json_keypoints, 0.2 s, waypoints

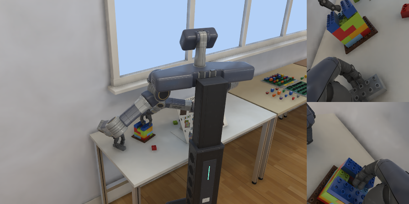R 391 211 896, 0 0 -100, 80 60 0, 33, tips 15 21 124, 23 70 125, 7 69 126, -10 43 56, -22 42 51. L 325 422 802, 0 -1 -100, -64 77 -1, 25, tips 15 -26 124, 24 -66 126, 7 -66 125, -10 -40 59, -21 -39 54. Base. Camera -1215 609 1917, 86 -24 -46, -28 -96 -1
{"right": {"points": [390.6, 210.7, 1016.5, 369.1, 194.9, 896.4, 412.0, 226.9, 896.5], "thumb": [14.8, 20.9, 124.4], "index": [22.5, 69.6, 125.1], "middle": [7.1, 69.2, 125.6], "ring": [-10.1, 42.6, 55.7], "little": [-21.8, 41.8, 50.6]}, "left": {"points": [324.9, 422.9, 921.9, 310.9, 439.6, 801.8, 340.0, 404.7, 802.1], "thumb": [14.8, -25.6, 124.4], "index": [23.7, -65.7, 125.6], "middle": [6.8, -66.4, 125.0], "ring": [-9.6, -39.9, 58.9], "little": [-21.3, -39.5, 54.2]}, "base": [0.0, 0.0, 0.000]}

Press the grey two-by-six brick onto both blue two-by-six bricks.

{"right": {"points": [387.5, 207.8, 1032.8, 358.3, 186.1, 912.8, 416.6, 229.7, 912.8], "thumb": [14.8, 11.9, 124.4], "index": [22.8, 80.3, 125.1], "middle": [6.1, 80.2, 125.6], "ring": [-10.1, 41.6, 59.7], "little": [-21.8, 40.8, 53.6]}, "left": {"points": [324.6, 422.7, 922.1, 315.4, 433.7, 802.0, 334.9, 410.3, 802.2], "thumb": [18.8, -59.3, 110.6], "index": [21.1, -46.9, 118.8], "middle": [5.0, -50.6, 118.2], "ring": [-9.6, -40.9, 57.5], "little": [-21.2, -40.5, 52.6]}, "base": [0.1, 0.0, 0.000]}
